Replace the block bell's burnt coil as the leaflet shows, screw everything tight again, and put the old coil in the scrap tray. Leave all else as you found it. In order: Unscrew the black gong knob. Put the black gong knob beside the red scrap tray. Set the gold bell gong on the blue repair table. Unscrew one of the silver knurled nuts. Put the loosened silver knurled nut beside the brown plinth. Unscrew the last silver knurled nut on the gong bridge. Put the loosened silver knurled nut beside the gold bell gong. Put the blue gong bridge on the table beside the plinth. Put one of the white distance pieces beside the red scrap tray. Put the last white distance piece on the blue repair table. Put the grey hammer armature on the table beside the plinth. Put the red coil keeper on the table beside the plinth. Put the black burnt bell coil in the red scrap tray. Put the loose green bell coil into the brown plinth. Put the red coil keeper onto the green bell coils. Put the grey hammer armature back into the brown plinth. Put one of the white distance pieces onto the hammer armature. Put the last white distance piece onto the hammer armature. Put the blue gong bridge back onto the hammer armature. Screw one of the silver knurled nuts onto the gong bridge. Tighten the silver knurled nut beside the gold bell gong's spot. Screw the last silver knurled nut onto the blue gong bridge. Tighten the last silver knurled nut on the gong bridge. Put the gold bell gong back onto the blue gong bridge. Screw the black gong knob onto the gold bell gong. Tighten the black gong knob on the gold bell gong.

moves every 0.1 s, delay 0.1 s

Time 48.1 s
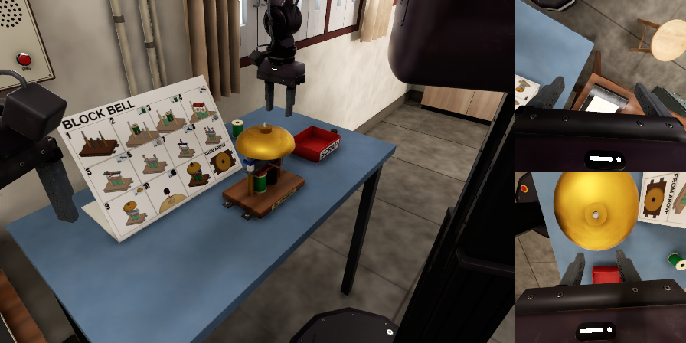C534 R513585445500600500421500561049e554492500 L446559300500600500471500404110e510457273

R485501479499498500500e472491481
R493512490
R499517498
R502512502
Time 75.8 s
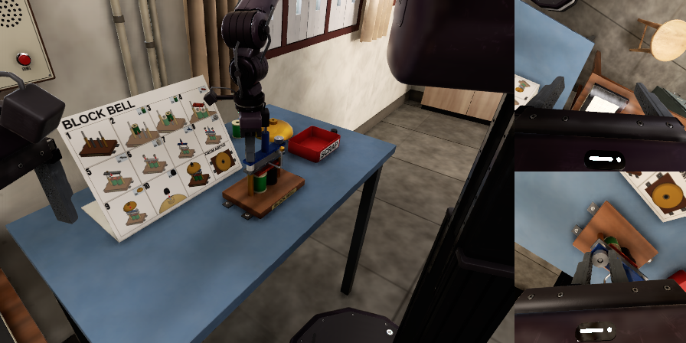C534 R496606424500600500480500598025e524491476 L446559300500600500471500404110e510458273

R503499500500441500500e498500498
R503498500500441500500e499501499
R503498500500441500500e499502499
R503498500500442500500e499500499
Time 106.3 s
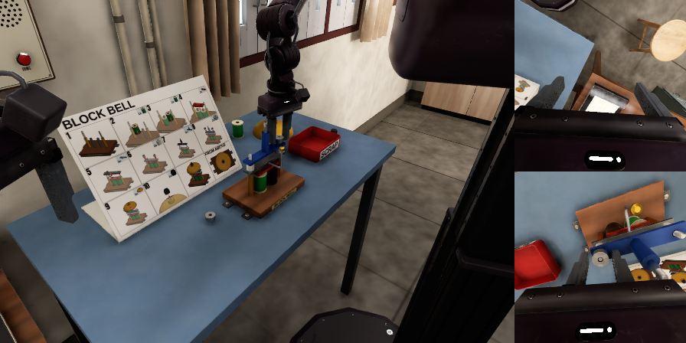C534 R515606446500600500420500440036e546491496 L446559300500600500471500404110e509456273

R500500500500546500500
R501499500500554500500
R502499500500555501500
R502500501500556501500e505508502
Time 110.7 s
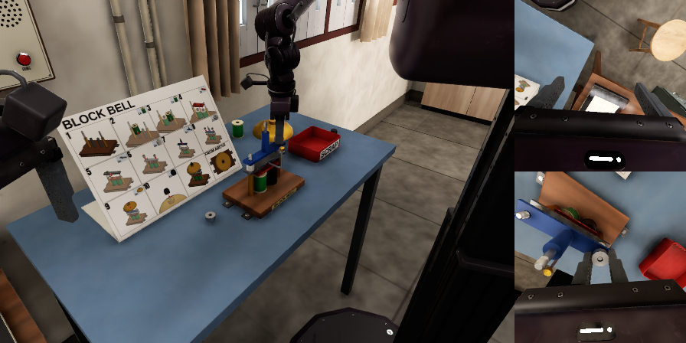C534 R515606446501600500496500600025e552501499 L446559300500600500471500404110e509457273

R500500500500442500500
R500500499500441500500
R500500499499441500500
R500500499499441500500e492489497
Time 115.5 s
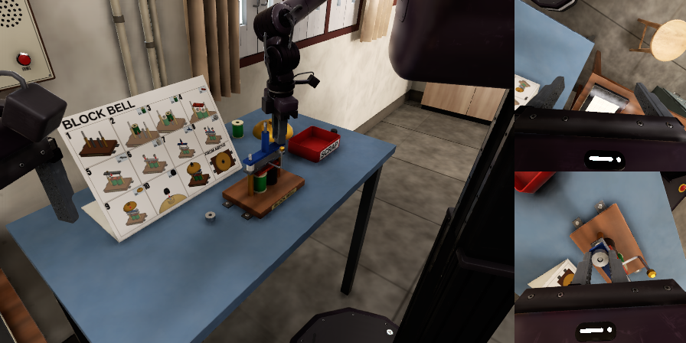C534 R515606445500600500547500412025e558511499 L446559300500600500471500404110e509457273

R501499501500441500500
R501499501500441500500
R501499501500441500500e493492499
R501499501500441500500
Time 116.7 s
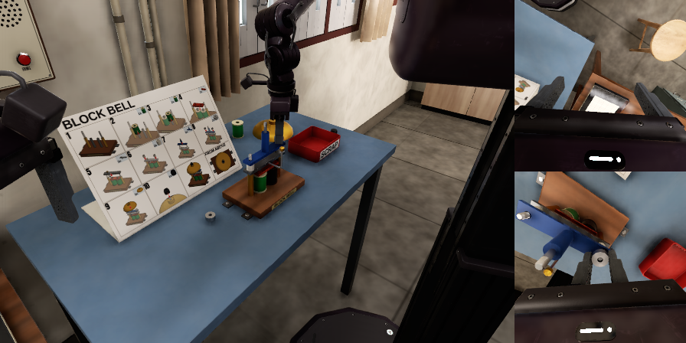C534 R515606446500600500497500600025e553502499 L446559300500600500471500404110e509457273

R500499500500442500500
R500499500500442500500
R500499500500441500500
R500499500499441500500e493490497
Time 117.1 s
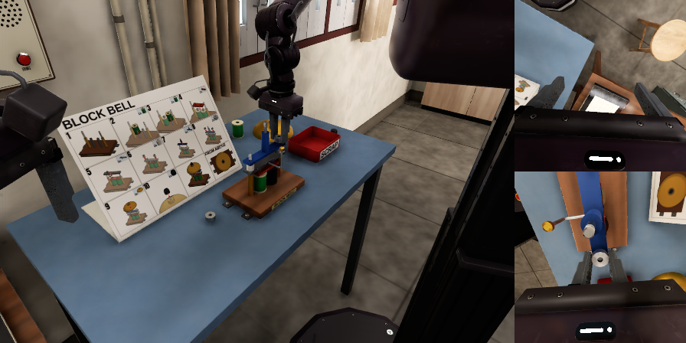C534 R515606446500600500420500560025e550498498 L446559300500600500471500404110e509457273

R500499500499441500500
R501499500500441500500
R501499499500445500515e490488496
R501499499500462500511
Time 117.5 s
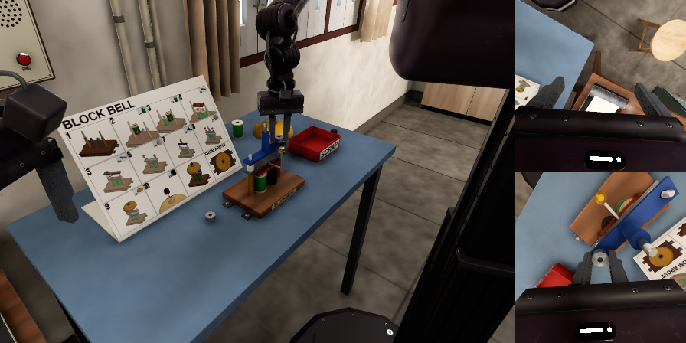C534 R515606446500600500403500475025e548494497 L446559300500600500471500404110e509457273

R501499499500480500500
R501499499500492500500
hold
R501499500500500500500
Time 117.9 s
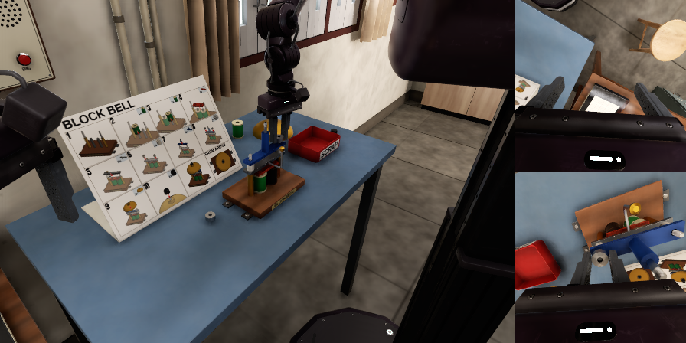C534 R514605445500600500420500440034e546491496 L446559300500600500471500404110e509457273

hold
hold
hold
R502500502500523500500
R502500502500546500500
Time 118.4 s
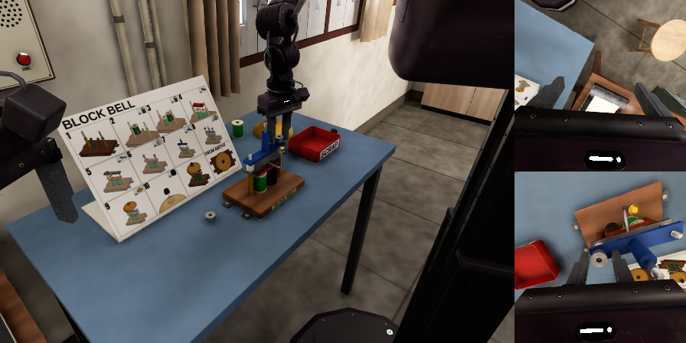C534 R514605445500600500420500440036e546491496 L446559300500600500471500404110e509457273

R502500501500554500500
R501500501500555500500
R501500501500555500500e505508503
R502500501500555501500
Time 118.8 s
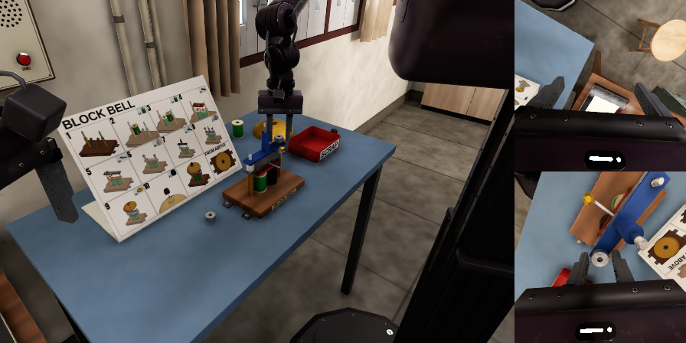C534 R514605446500600500401500512036e549495498 L446559300500600500471500404110e509457273

R501500500500555501500
R502500500500555500500
R501500501500555500500e501506499
R502500501500555500500
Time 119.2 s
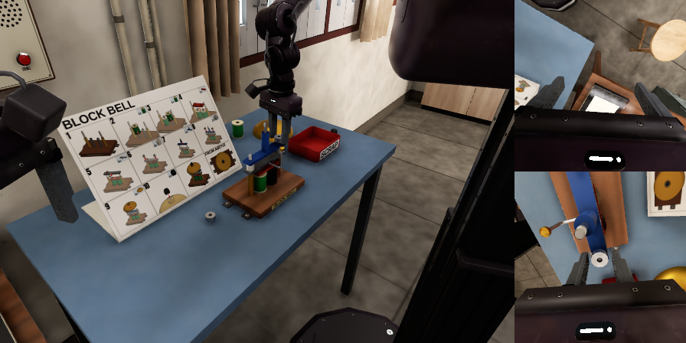C534 R515606446500600500443500582036e552499499 L446559300500600500471500404110e509457273

R501500500500555500500
R502500500500555500500
R501499500500554500500
R501499500500554500500e501504500
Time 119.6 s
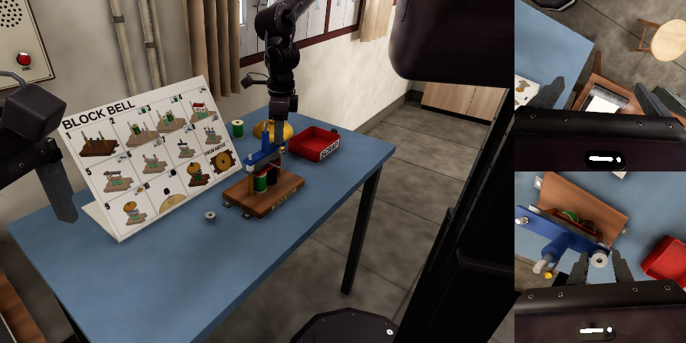C534 R515606446500600500523500597036e554503499 L446559300500600500471500404110e509456273

R501500501500555500500
R501499500500555500500
R502500500500555500500
R501500500501555500500
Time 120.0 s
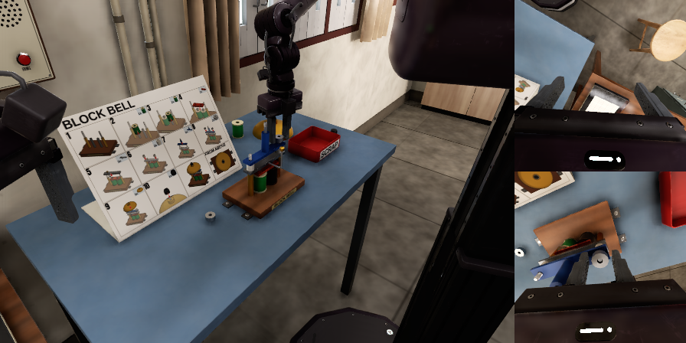C534 R515606446500600500588500548036e556505500 L446559300500600500471500404110e509457273

R501499501501555500500e500505499
R501499500500555500500
R501500500500555500500
R501500500500555500500
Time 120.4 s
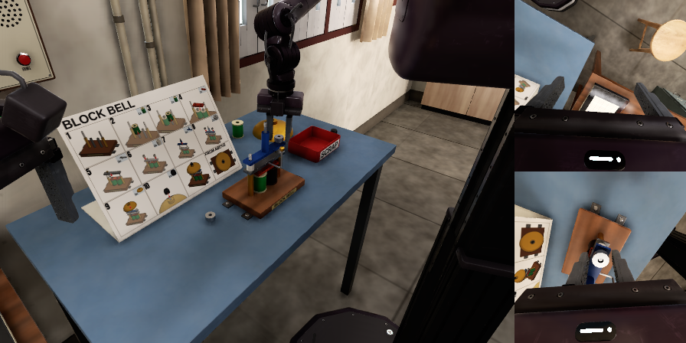C534 R515605446500600500594500467036e557508499 L446559300500600500471500404110e509457273

R501499501500554500500e501503500
R501499501500554500480
R501500500500555501500
R502500500500551500500
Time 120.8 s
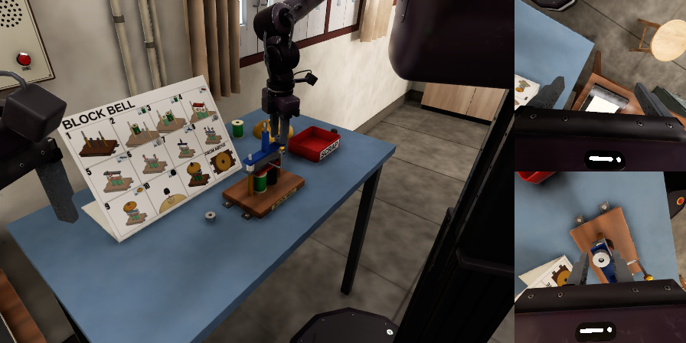C534 R514605446500600500539500408036e558510499 L446559300500600500471500404110e509457273

R502499500500532500500
R502499501500507500500
R501500501500478500500
R501499502500455500500e495493500
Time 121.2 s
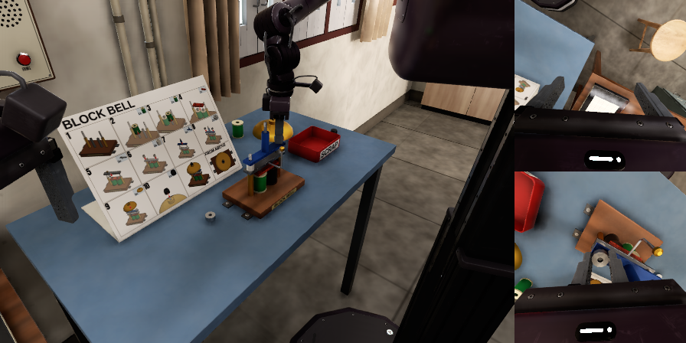C534 R515605446500600500493500400025e560512499 L446559300500600500471500404110e509457273

R501499502500445500500
R501499502500443500500
R501499502500443500500
R501500502500443500500e494492500
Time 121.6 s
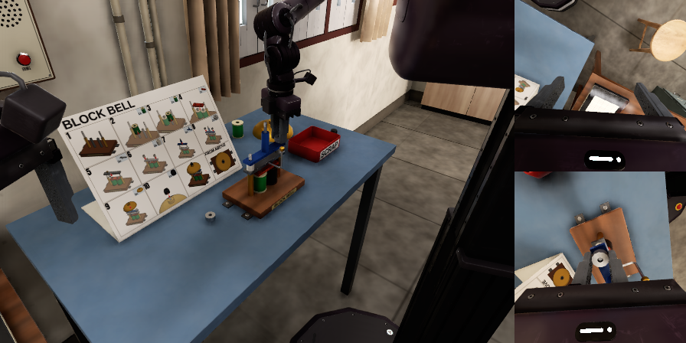C534 R515605446500600500563500422024e558510499 L446559300500600500471500404110e509457273

R501499501500443500500
R501499501500443500500
R501499501500443500500
R501499501500444500500e495493500
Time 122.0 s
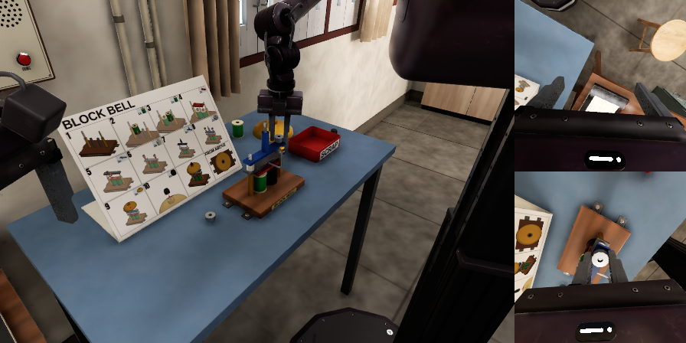C534 R515605446500600500600500497024e557507499 L446559300500600500471500404110e509457273

R501500501500444500500
R501500501500444500500e493491499
R501500501500444500500
R501500501500444500500
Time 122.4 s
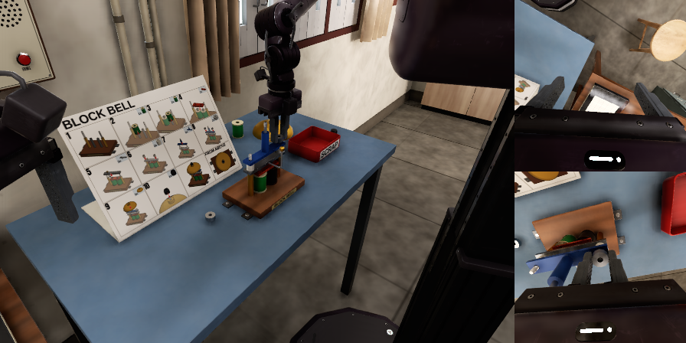C534 R515605446500600500568500574024e555504499 L446559300500600500471500404110e509457273

R501500501500443500500
R501500501500443500500e493492498
R501500501500444500500
R501500501500444500500
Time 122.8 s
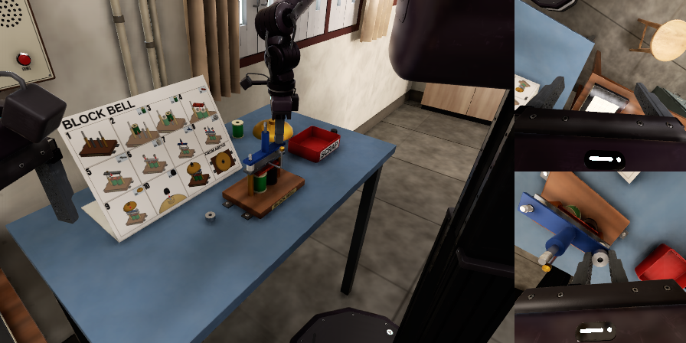C534 R515605446500600500488500599024e553501499 L446559300500600500471500404110e509457273

R501500501500444500500
R501500501500444500500e492490497
R501500501500444500500
R501499501500444500500
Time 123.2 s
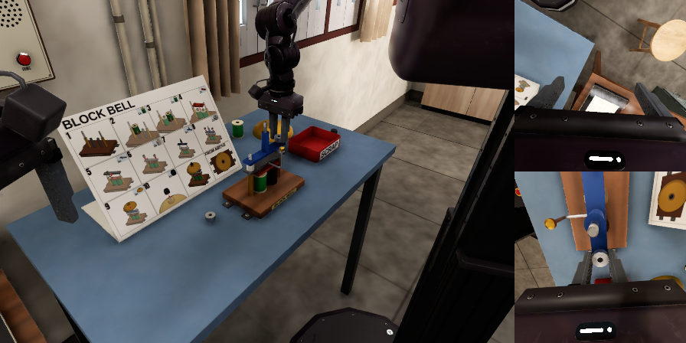C534 R515605446500600500417500556024e550497498 L446559300500600500471500404110e509457273

R501499501500444500500
R501499501500448500500
R501496502500468500500e496492498
R501493502500488500500e498492500
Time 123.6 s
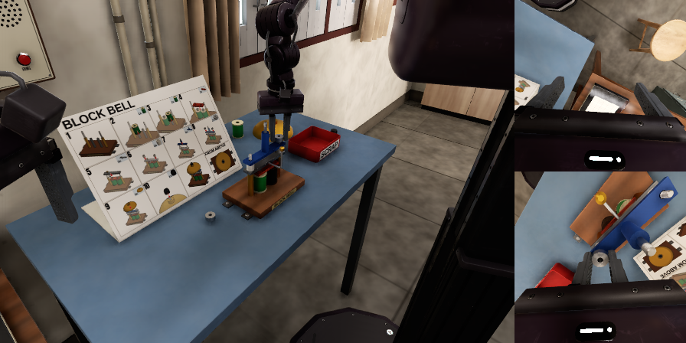C534 R515605446500600500403500477024e548494497 L446559300500600500471500404110e509457273

R502494501
hold
hold
R501500501
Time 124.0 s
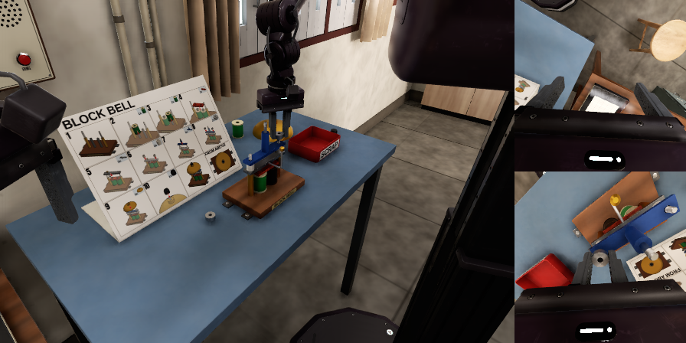C534 R515603446500600500406500467024e548492497 L446559300500600500471500404110e509457273

R501498501
R502490501500501501500
R502481502500502501500
R499482507500505500500
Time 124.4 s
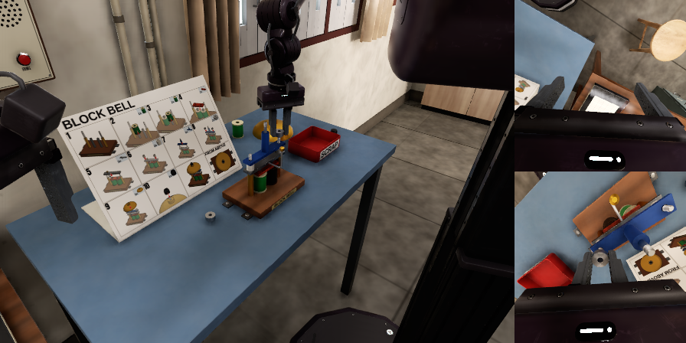C534 R515600446500600500405500468024e549491498 L446559300500600500471500404110e509457273

R495491514500508499500
R490506524500510500500
R486519532500511500500
R485527537500511500500
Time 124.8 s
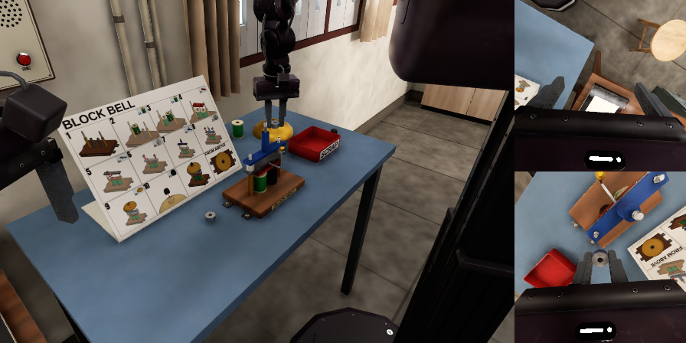C534 R511599454500600500402500480024e553489500 L446559300500600500471500404110e509457273

R485529539500512501500
R486529539500512501500
R486528539500512501500
R485528538500512500500
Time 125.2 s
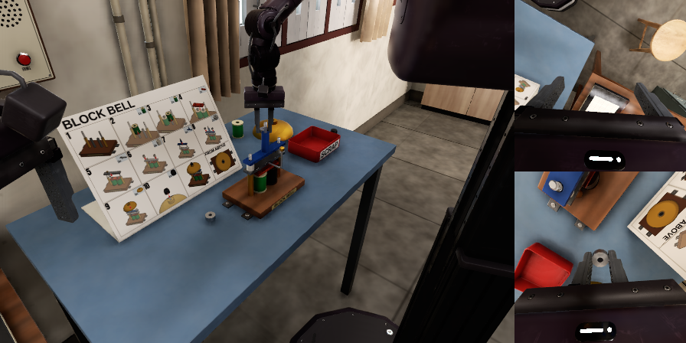C534 R504613471501600500400501498024e554495500 L446559300500600500471500404110e509457273

R484528537500511500500
R484528536500511501500
R485529535501512501500
R488530528501511501500
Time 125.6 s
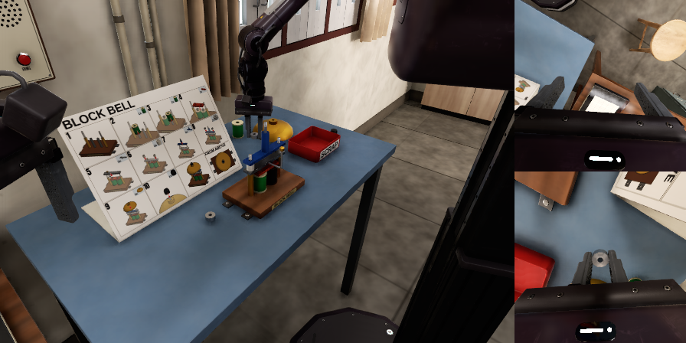C534 R497626487501600500401501516024e550502497 L446559300500600500471500404110e509457273

R492529519500509501500
R497522510500506500500
R500513504501503500500
R501508501
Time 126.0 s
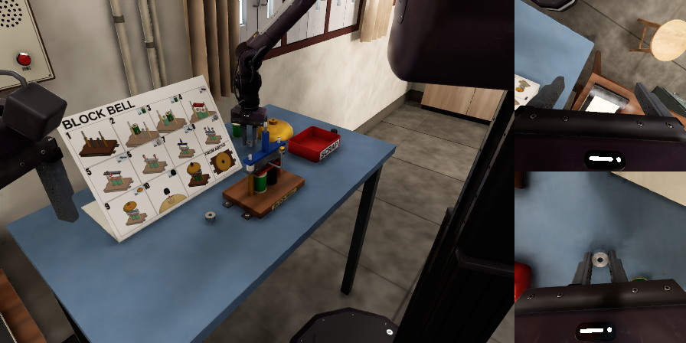C534 R493637495501600500404501527024e545511492 L446559300500600500471500404110e510457273

R501508500500500501519
R501505499
R501501500500500500500
hold
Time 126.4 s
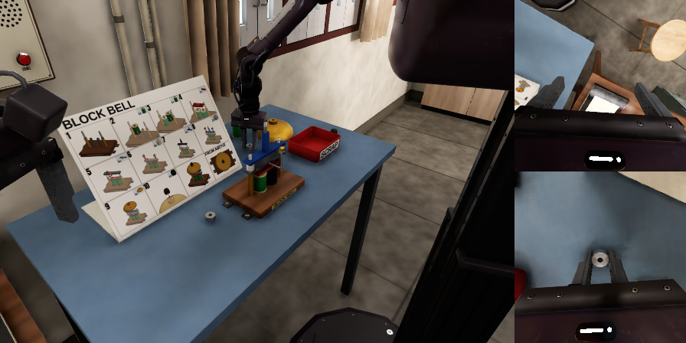C534 R493640495500600500404500528027e544514491 L446559300500600500471500404110e510457273

hold
hold
hold
hold
